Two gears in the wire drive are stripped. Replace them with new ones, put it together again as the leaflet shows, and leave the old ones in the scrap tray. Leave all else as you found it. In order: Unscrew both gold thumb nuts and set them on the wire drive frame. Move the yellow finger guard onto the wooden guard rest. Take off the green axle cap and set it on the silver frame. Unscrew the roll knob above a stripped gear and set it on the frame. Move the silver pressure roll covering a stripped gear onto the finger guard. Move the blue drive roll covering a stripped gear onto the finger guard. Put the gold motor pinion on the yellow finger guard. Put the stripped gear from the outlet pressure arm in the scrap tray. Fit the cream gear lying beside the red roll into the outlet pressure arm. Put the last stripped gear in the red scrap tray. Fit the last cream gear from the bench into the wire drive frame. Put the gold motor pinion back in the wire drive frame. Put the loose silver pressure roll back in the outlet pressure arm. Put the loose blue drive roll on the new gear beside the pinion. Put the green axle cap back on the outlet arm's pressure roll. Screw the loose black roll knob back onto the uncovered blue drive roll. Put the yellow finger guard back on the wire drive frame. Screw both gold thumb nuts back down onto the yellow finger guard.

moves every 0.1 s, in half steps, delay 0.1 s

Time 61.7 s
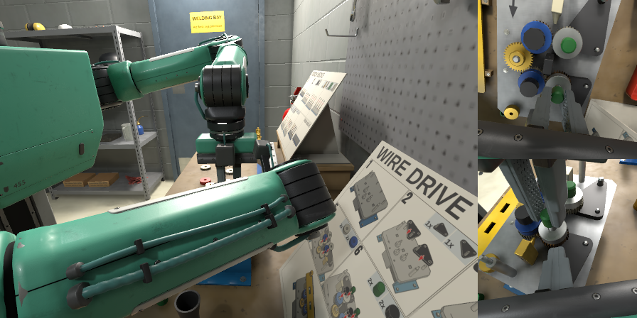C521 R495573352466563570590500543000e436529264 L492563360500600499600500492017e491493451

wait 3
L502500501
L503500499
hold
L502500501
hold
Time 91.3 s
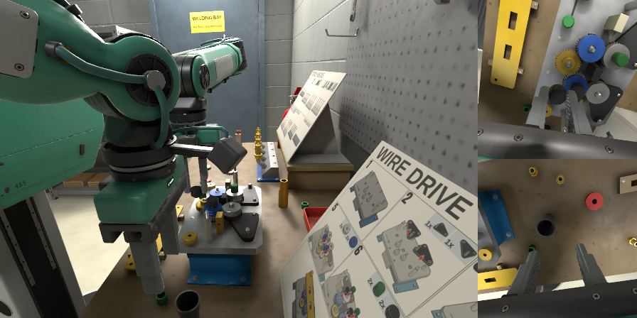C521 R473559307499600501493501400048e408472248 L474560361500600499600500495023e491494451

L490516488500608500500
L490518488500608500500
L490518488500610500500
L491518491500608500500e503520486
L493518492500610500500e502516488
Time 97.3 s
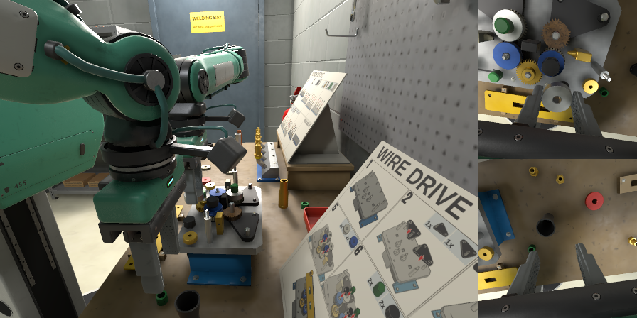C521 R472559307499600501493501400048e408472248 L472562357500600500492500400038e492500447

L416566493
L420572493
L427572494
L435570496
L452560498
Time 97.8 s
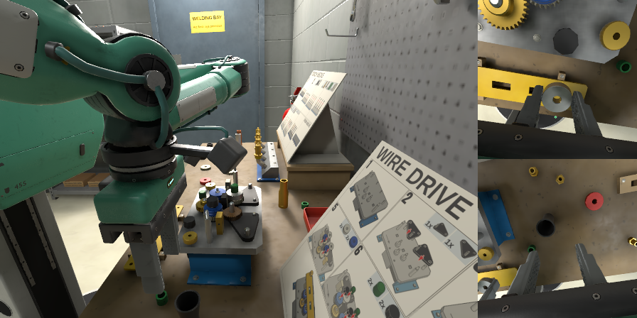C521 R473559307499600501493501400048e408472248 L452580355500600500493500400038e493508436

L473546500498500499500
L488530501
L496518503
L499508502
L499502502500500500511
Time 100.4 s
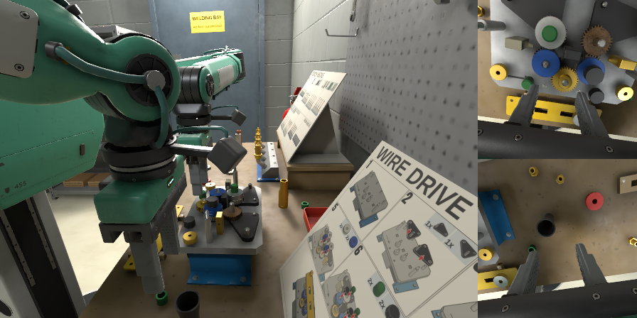C521 R473559307499600501493501400048e408472248 L477563373500600499492499400049e491501462

L534504522
L512516508
L499514502
L498506499500500500500
hold
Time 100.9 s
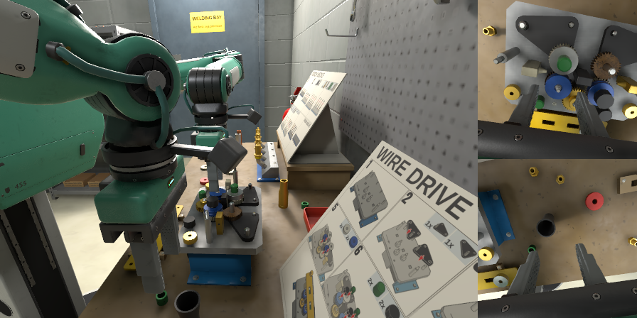C521 R473559307499600501493501400048e408472248 L483565377500600499492499400049e489502469

hold
hold
L497506501
L497516501
L497524501
L497526501
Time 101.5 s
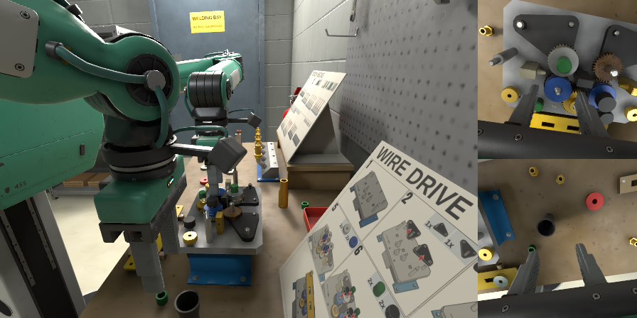C521 R473559307499600501493501400048e408472248 L483567377500600499492499400049e490503468

L497520501
L497512501
hold
hold
L499498502500500500460
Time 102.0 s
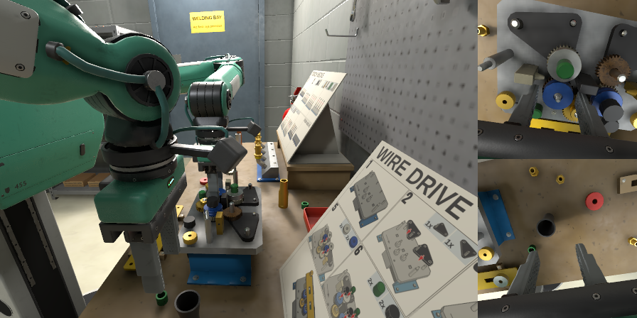C521 R473559307499600501493501400048e408472248 L483571377500600499492499400049e490506468

L499498502500500500460
L499498502500500500462
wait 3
L499488502
L499478502
L499466502
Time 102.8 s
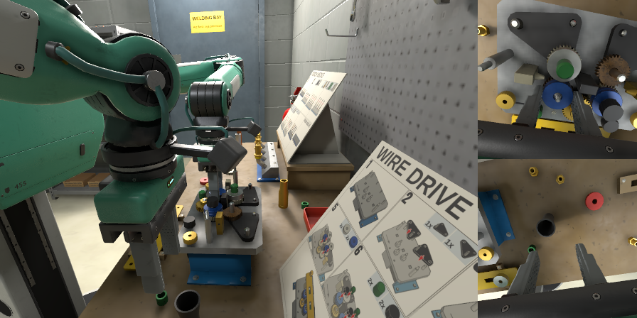C521 R473559307499600501493501400048e408472248 L483571377499600499492499400038e490505468

L496462503
L488468505
L476480508
L451498515e497492505
L429516524
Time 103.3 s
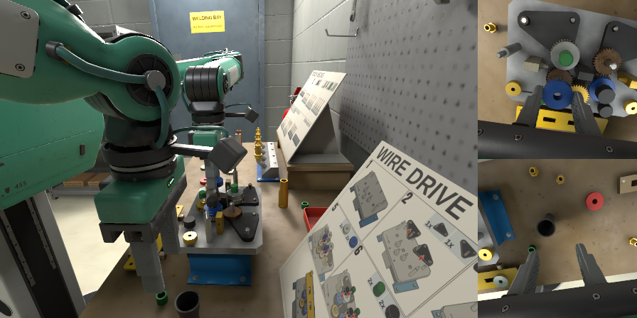C521 R473559307499600501493501400048e408472248 L481563378500600499492499400038e489502469

L416534528
L416546528
L419556526
L425562524
L430564522e505536487
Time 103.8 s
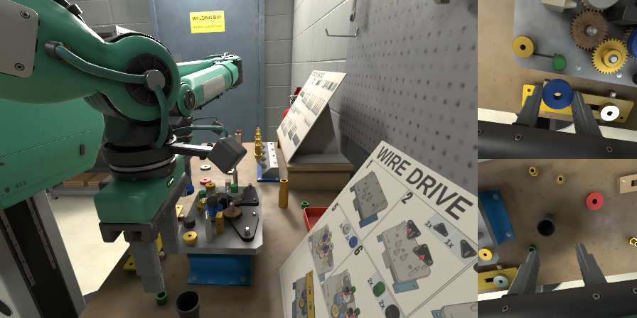C521 R473559307499600501493501400048e408472248 L461573384500600499492499400038e489506471

L441560519
L459550515
L478540509
L489528503
L495518502
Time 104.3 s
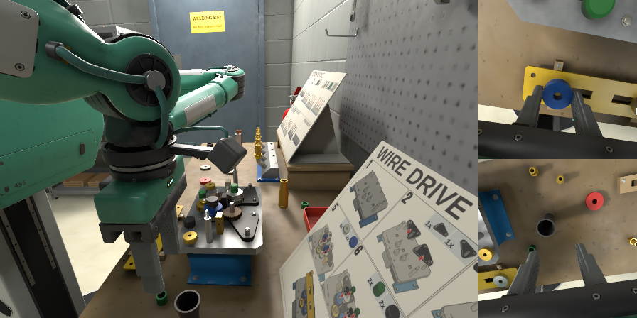C521 R473559307499600501493501400048e408472248 L448588388499600500492500400038e490515468

hold
L499502502498500499511
hold
hold
hold
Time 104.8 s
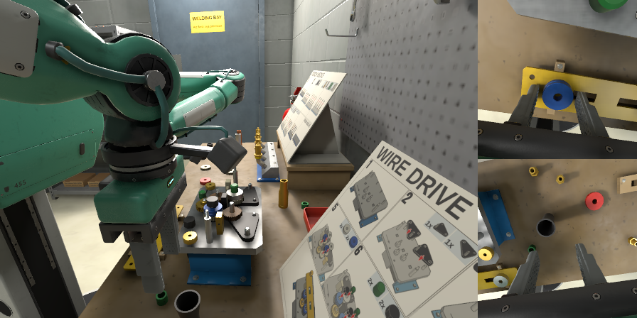C521 R473559307499600501493501400048e408472248 L448590388499600499492499400049e490517468

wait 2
L498482499
L501466498500498500500
L516450490500480500500
R497498501 L532442481500458500478
L547438470500430500500e500462496
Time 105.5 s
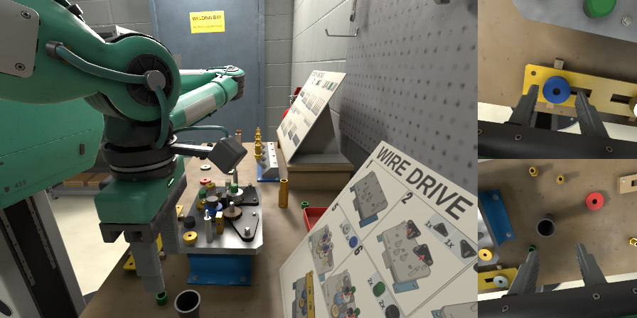C521 R473559307499600501493501400048e408472248 L449584387500600499498499400049e490514468

L551442466500406500500e500464487
L555444463500394500500e501472485
L555446463500392500500e502474488
L560452463500392500500e501474480
L562460462500396500500e502478479
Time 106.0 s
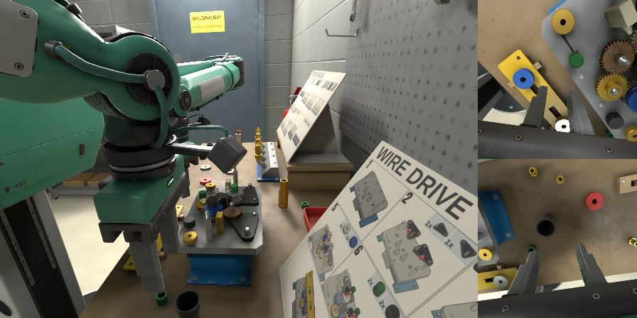C521 R473559307499600501493501400048e408472248 L463569378499600499572500430027e490505466

L558476462498412499500e503488477
L549494467498434499500e504496479
L530512482501464498500
L510518494
L499514502
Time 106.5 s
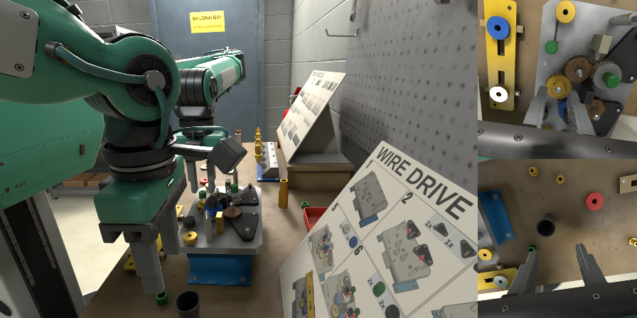C521 R473559307499600501493501400048e408472248 L477565370499600499600501492027e491502460

L498506504
hold
L497500501
hold
hold
L499508502
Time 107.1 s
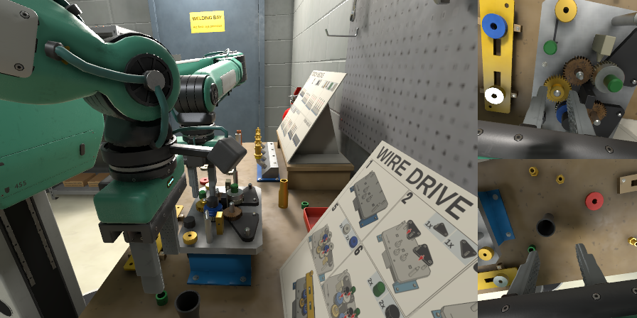C521 R473559307499600501493501400048e408472248 L477567370500600500600500492027e491503460

L499518502
L499520502
L497514501
L497506501
L497500501499498502500
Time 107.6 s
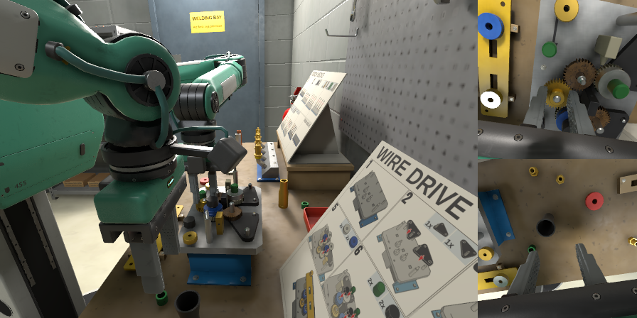C521 R473559307499600501493501400048e408472248 L477571370500600500600500492027e492505460

L499498502
L499498502500500500473
hold
hold
hold
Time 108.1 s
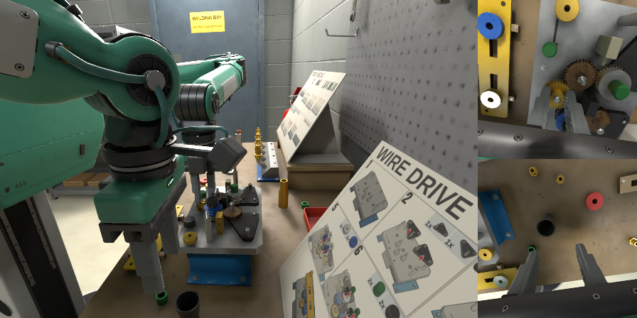C521 R473559307499600501493501400048e408472248 L477571370499600500600501492020e492505460

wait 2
L499490502
L499478502
L499466502
L496462503
L487472503
L476488503
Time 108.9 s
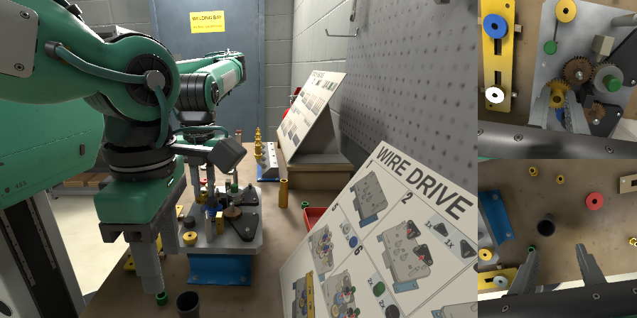C521 R473559307499600501493501400048e408472248 L477566370499600499600501492020e491502461

L451516504
L429540506
L418554507
L413558507e507530474
L418558507e506530467
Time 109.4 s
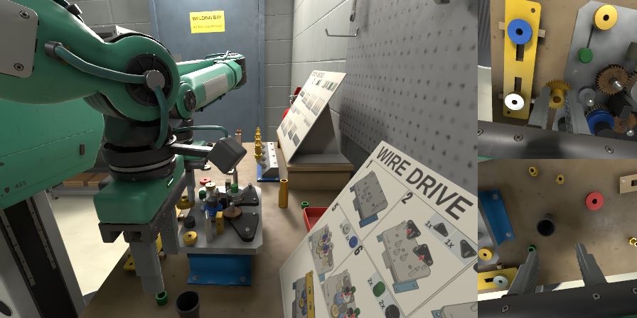C521 R472559307499600501493501400048e408472248 L463572371500600500600500492020e492505457

L427554507e504534466
L448546505e504534475
L469542504e501530485
L486528502
L495518502
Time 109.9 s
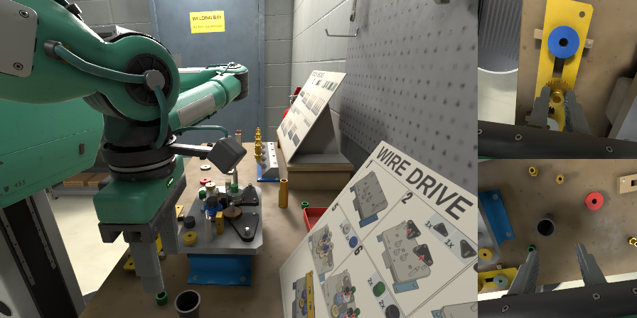C521 R473559307499600501493501400048e408472248 L448585372499600500600501492020e493513450

L499506502
L499502502498500499510
L499500502498500499507
hold
hold
